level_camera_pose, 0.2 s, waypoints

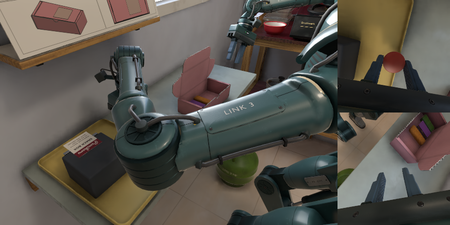R 259 355 881, -32 85 -42, -85 -46 -26, 36. L -129 409 535, -14 99 9, 56 0 83, 42. Base. Camera 475, -1 58 82, 100 2 0
R565589470468585458415454474036 L468602384486599509556500583042 B500500500

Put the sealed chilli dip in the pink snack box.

L478599385486599510557500582039
